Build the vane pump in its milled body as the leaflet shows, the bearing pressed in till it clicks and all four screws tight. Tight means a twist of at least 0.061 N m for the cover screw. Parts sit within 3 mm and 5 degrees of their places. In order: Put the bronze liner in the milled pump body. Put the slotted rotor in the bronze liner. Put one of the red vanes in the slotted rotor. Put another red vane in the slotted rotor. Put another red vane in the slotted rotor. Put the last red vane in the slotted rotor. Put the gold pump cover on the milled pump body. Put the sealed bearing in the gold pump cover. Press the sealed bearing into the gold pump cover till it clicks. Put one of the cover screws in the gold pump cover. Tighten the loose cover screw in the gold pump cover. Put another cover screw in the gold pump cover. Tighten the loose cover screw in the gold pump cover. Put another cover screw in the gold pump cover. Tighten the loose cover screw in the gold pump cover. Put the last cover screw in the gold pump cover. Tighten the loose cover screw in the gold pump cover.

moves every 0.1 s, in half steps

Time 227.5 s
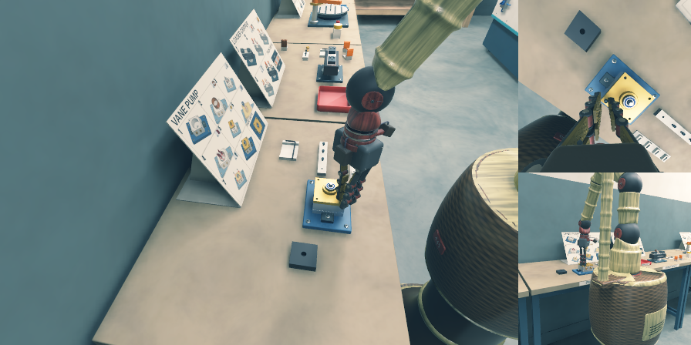C543 R548629372500600500449500586013e608474361

R522498531
R493498512
R468498489
R453498479
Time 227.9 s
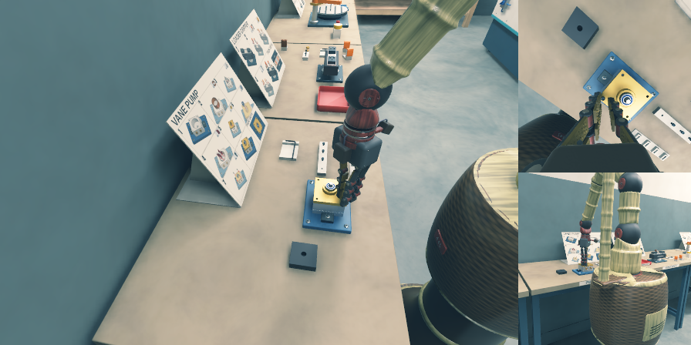C543 R547629372501600500449501586014e607474362

R455496477
R483498482
R515498491
R537496504
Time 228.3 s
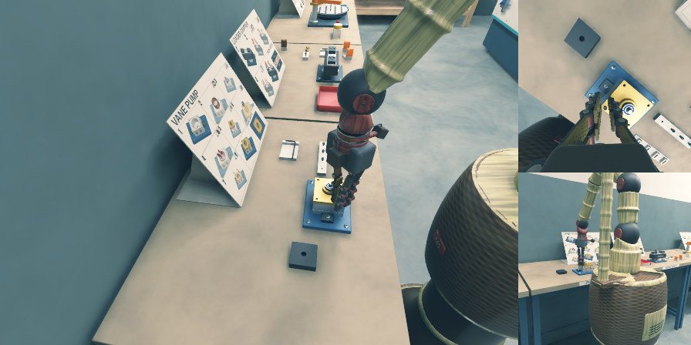C543 R545629369500600500449500586013e605475361

R543496517
R536498528
R522498531
R493498512
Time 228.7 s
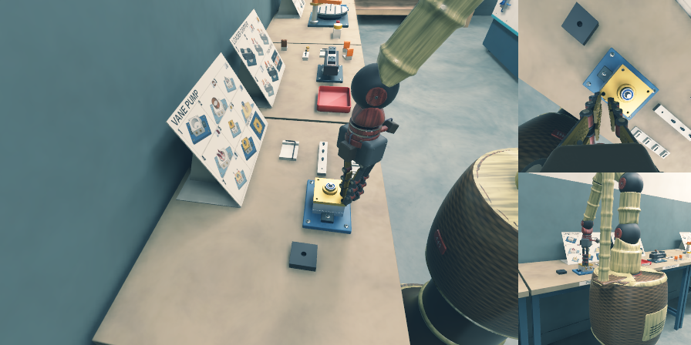C543 R550629374499600500449500586013e609473362

R468498489
R453498479
R455496477
R480498485
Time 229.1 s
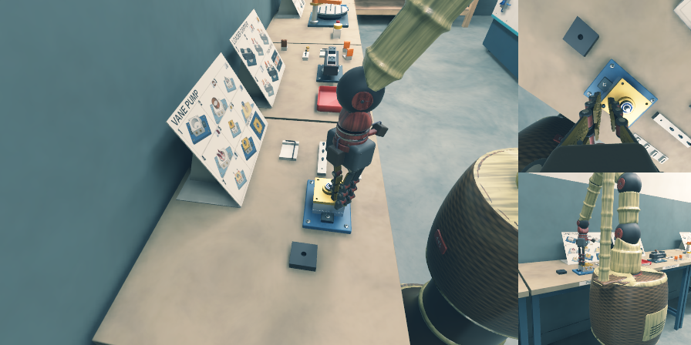C543 R543628370501600500449501586014e604475361

R502500496
R514498502
hold
hold
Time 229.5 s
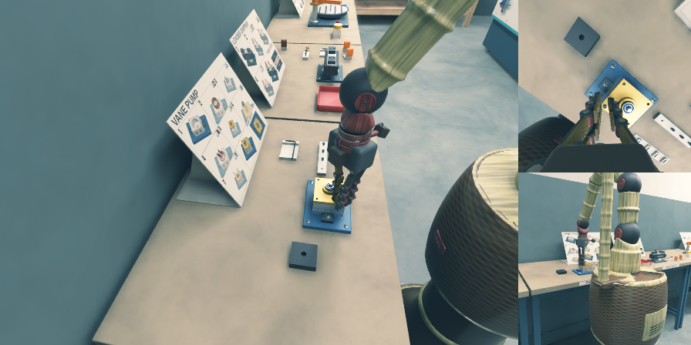C543 R544629370500600500449500586013e606475361

hold
hold
hold
R505498498
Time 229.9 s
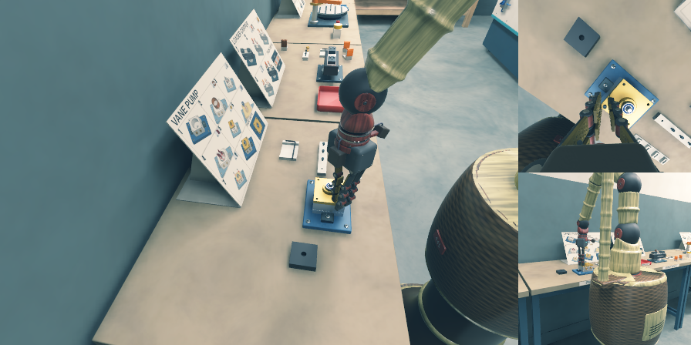C543 R544629370500600500449500586013e605475361

R512498496
R524498505
R534498516
R534498527
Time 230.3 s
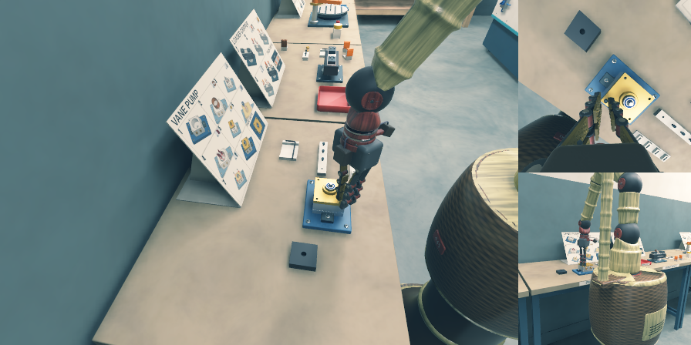C543 R548629372500600500449500586013e608474361

R522500531
R493498512
R470498490
R454500479
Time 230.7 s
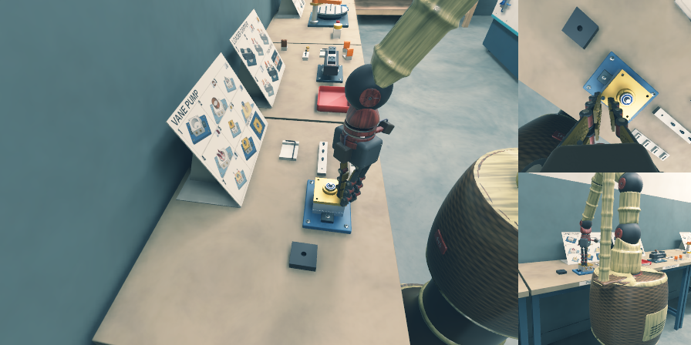C543 R547629372501600500449501586014e607474362

R455498477
R483498482
R513500490
R537498504
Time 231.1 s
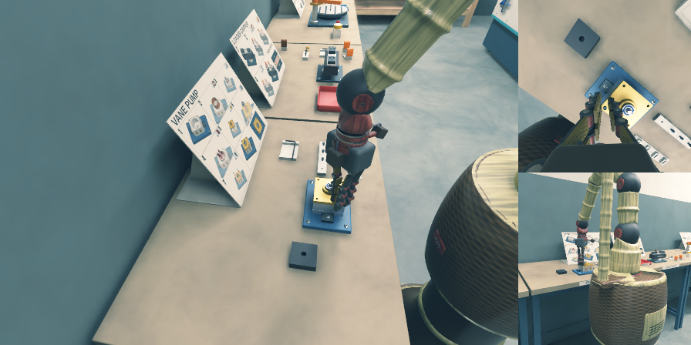C543 R543629369501600500449500586013e605475361

R545498516
R536500528
R522500531
R493498512
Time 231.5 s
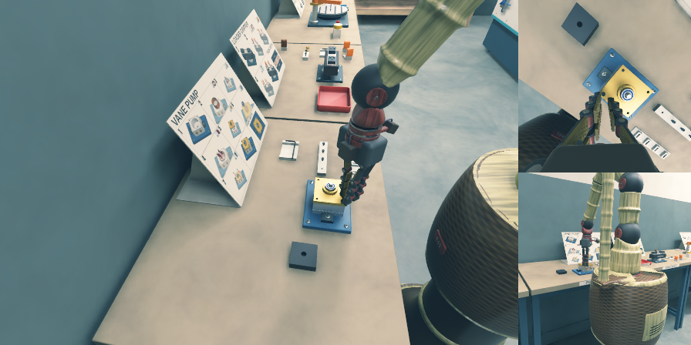C543 R550629374499600500449500586014e609473362

R470498490
R454498479
R455498477
R480500485
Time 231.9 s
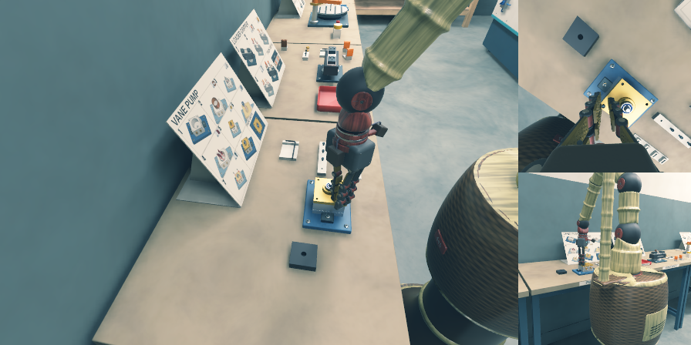C543 R544629371501600500449501586014e604475361

R505498498
R527498509
R536498517
R529500514
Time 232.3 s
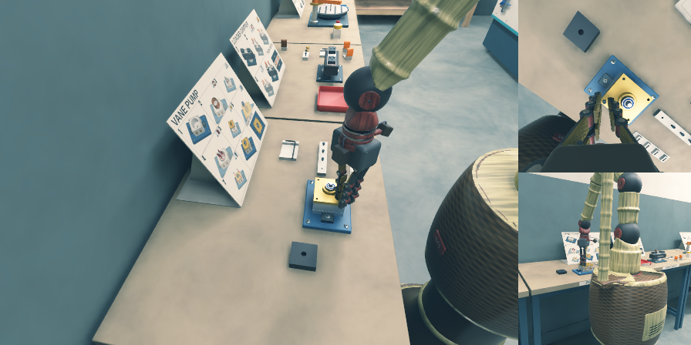C543 R547629371500600500449500586013e607474361

R512502507
hold
hold
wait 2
R500502500500500500494
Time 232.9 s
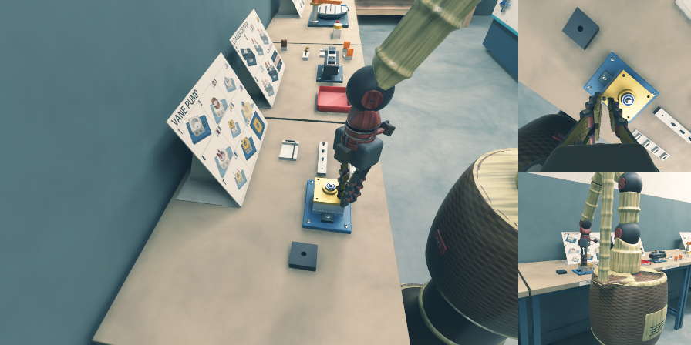C543 R548629372500600500449500586013e607474362

R500502500500500500494
R500502500500500500494
hold
R501500503500500500492
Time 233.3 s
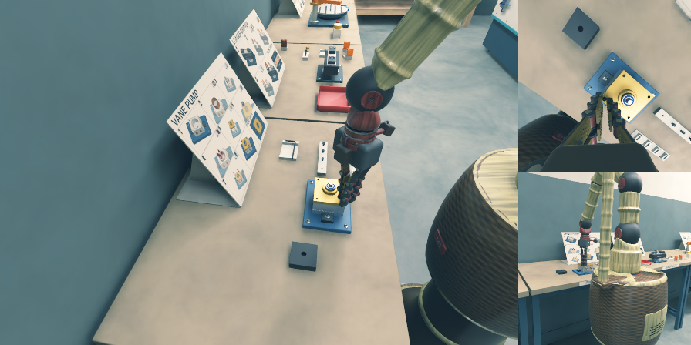C543 R548629372500600500449500586007e607474362

R502500501
hold
hold
hold
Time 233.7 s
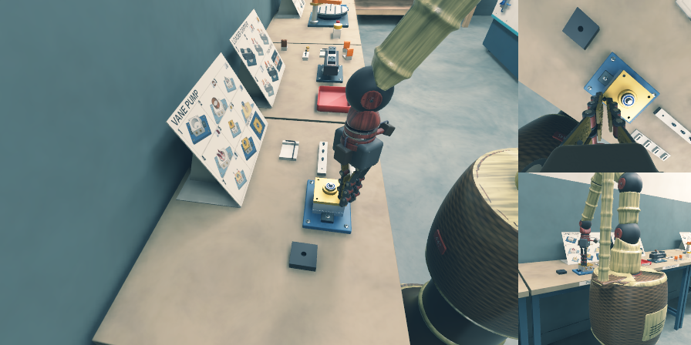C543 R548629372500600500449500586007e607474362

hold
hold
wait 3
R502500501500512500500
R503500499500528500500
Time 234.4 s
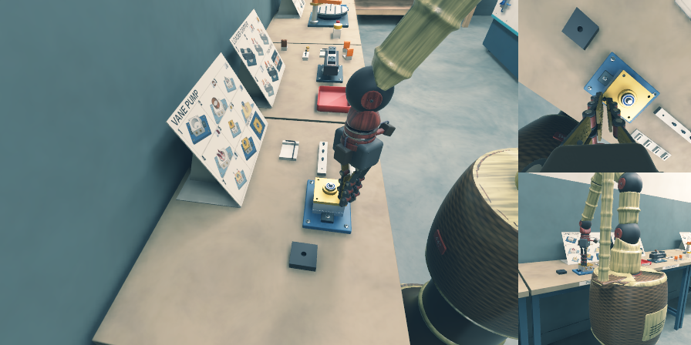C543 R548629372500600500450500587006e607474362

R503500499499544502500
R503500499499558502500
R501500498500564500500
R501500498500566500500
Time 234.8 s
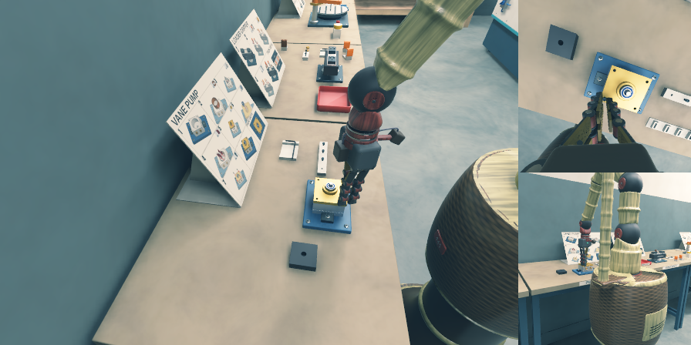C543 R548629371500600500488500599006e608474361

R501500498500566500500
R501500498498564499500
R501500498498552499500
R501500498500540500500
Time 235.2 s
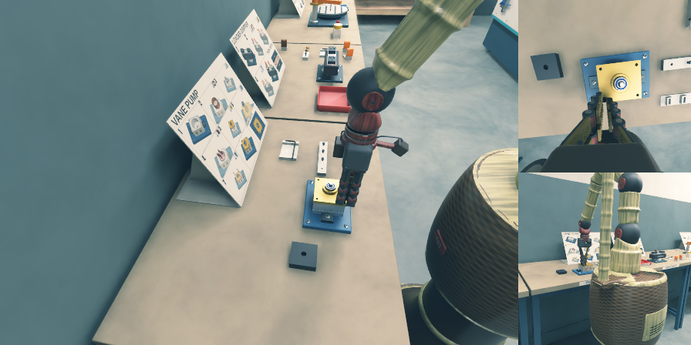C543 R548629371500600500530500595007e607474361

R502500501500522500500
R502500501
hold
hold
hold
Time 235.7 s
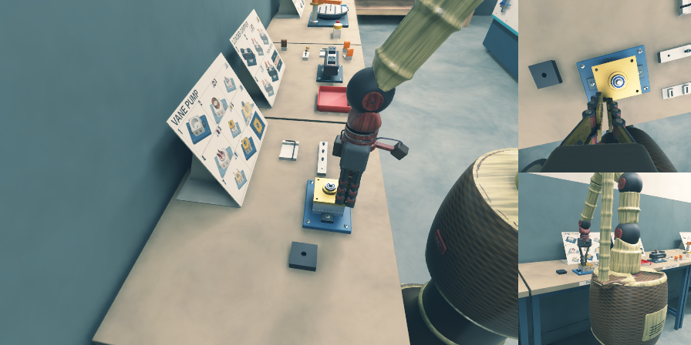C543 R548629371500600500539500592007e607474361

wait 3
R502498501499502502500
R502498501499502502510
R502496501500502500506
hold
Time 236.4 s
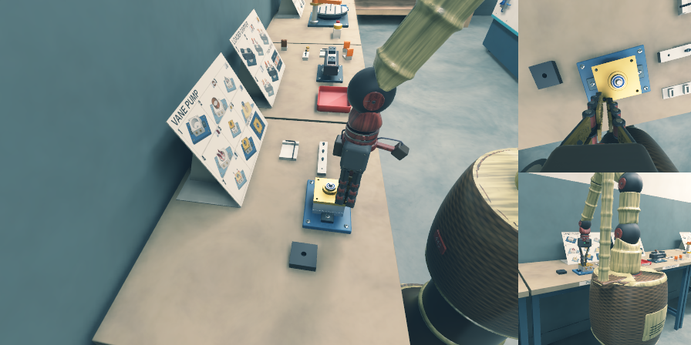C543 R548629371500600500540500592007e608474361

R502496501500500500500
hold
hold
R501496503
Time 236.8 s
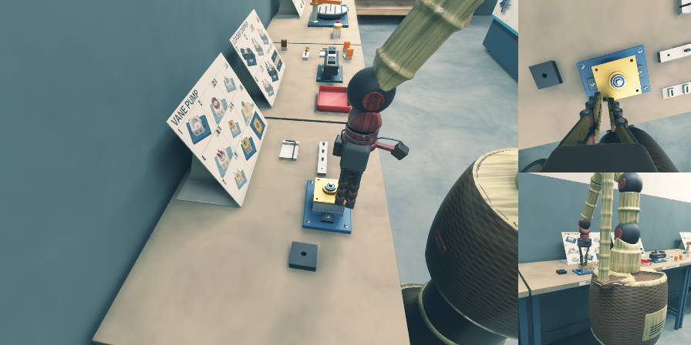C543 R548629371500600500540500592013e608474361

R501488503
R501474503
R503454510
R503438520
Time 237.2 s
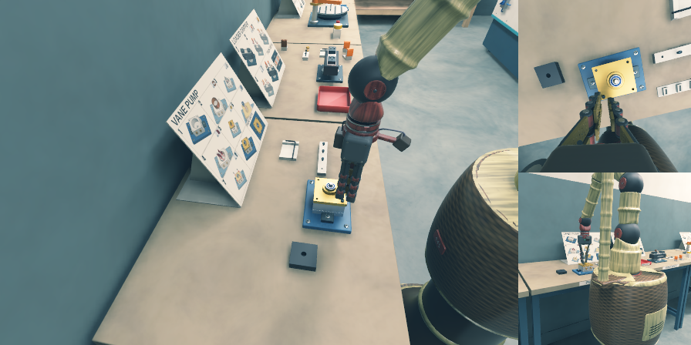C543 R548622372500600500540500592013e611472361

R502442548500494500500
R500462574500486500500
R498490596500476500500
R499512610501468498500
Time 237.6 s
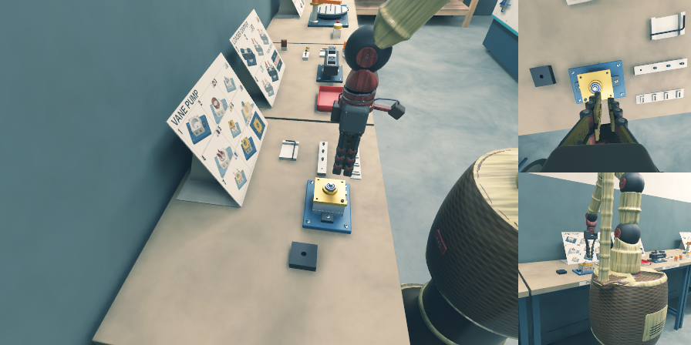C543 R547617388499600499528501596013e615469365

R499524614503464499500
R499526614502462501500
R500524612502462501500
R501524608504464500500
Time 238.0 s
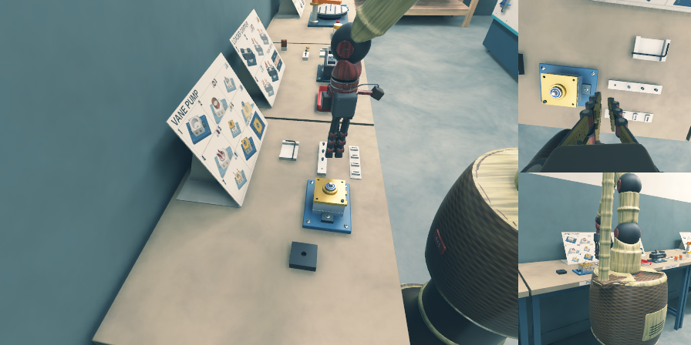C543 R547622409500600498504502600013e609474377

R502532596504472500500
R500542580504480502500
R500548552502488501500
R500546526
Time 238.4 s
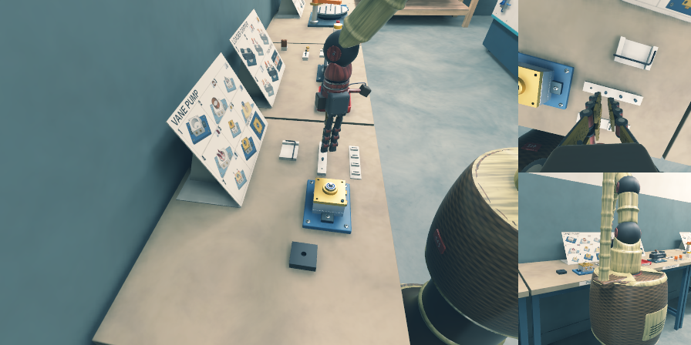C543 R546631426500600498488502599013e603481388

R501536507
R503520499
R502508496
R501500498
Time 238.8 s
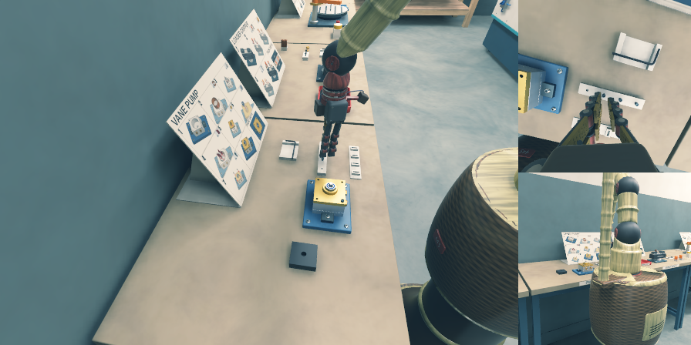C543 R546636427500600499488501599013e600484390

hold
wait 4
R502496496
R502496494
hold
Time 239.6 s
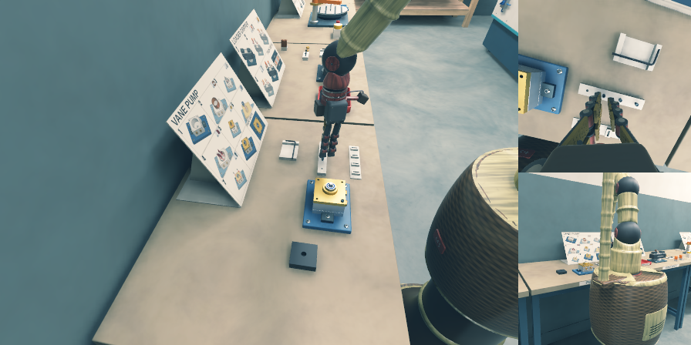C543 R546636427500600500488500599013e600484390

hold
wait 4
R502504496
R502510496
R502516496
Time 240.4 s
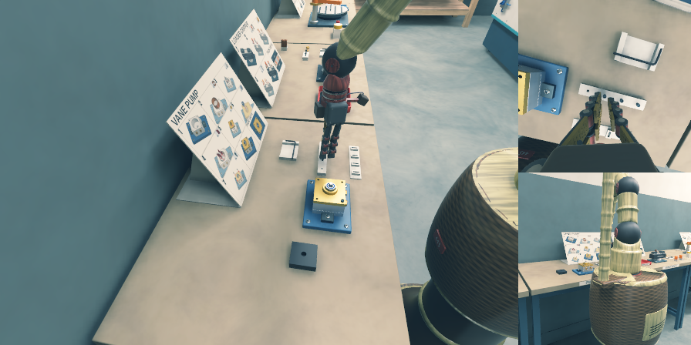C543 R546637426500600499488501599013e599485390

R501518498
R501516498
R501510498502500501500
hold
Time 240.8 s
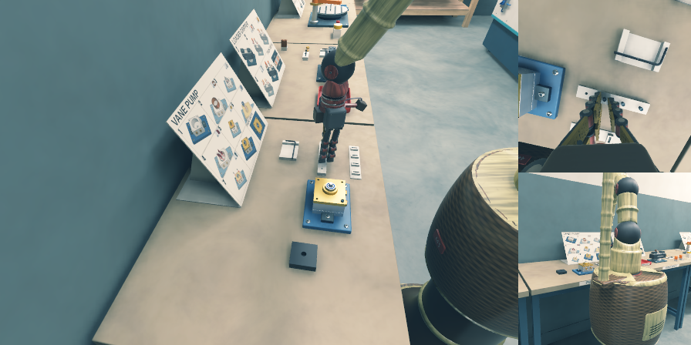C543 R546641426500600500488500599013e597487391

hold
hold
R503496499500500500487
hold
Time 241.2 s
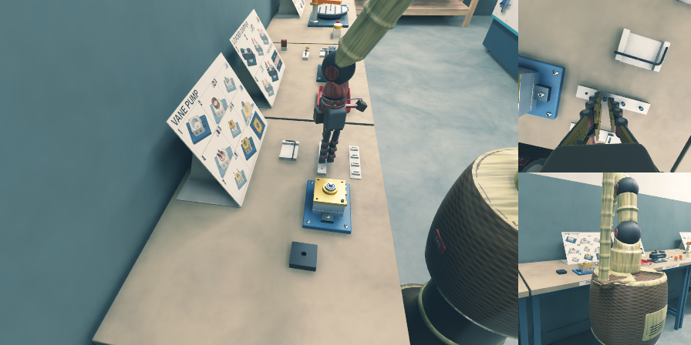C543 R546641426500600500488500599013e597487391

hold
hold
hold
hold
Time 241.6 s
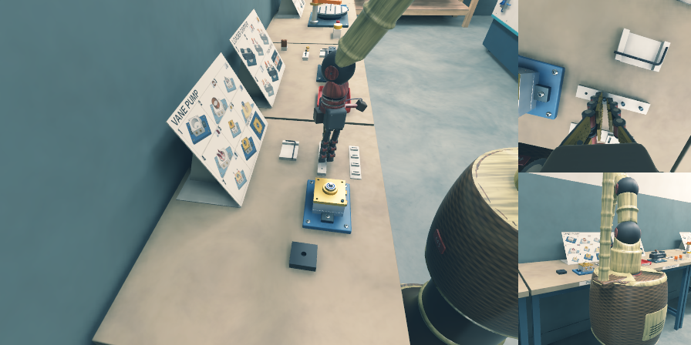C543 R546641426500600500488500599008e597487391

hold
hold
hold
hold
R501488498
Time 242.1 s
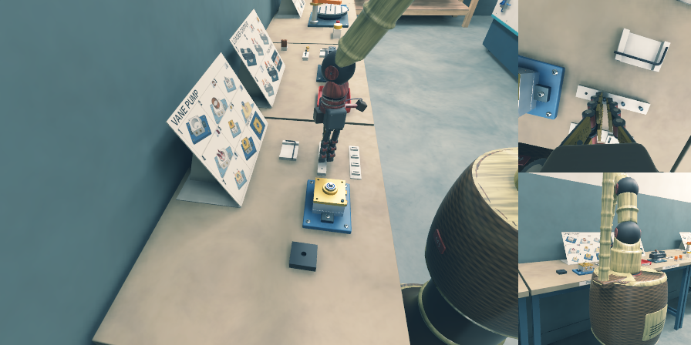C543 R546641426500600500488500599007e597487391

R502476496
R503458486500498500500
R508446471500494500500
R510448444500482500500
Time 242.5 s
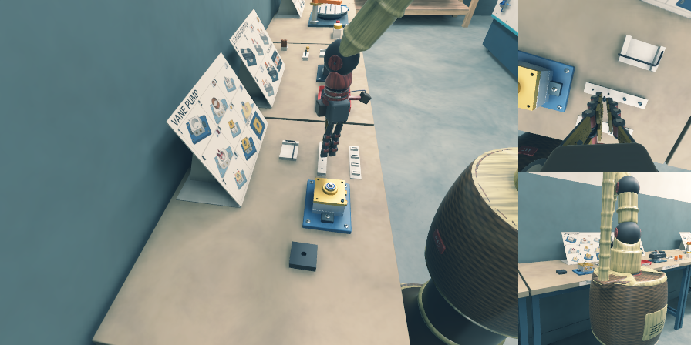C543 R547632423499600501485499599007e602482387

R512458416500468500500
R514466402500458500500
R515468400498452499500
R515472409498456499500
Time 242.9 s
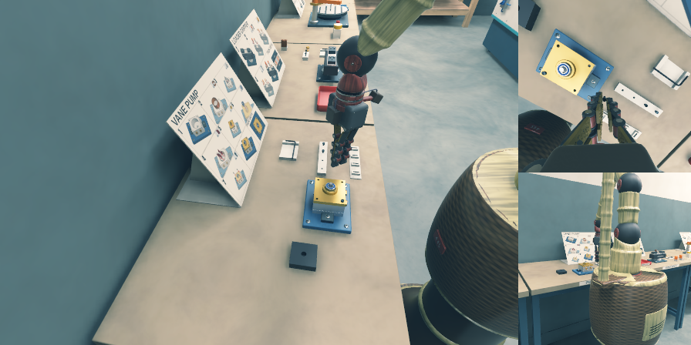C543 R549626403499600501456499590007e608475375

R513476419498464499500
R511480435498472499500
R507484451498482499500
R506496470496490498500
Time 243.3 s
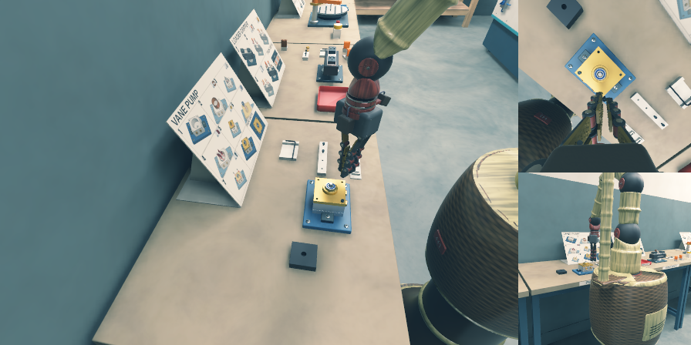C543 R551622390500600501441499581007e613471368

R503504486
hold
hold
hold
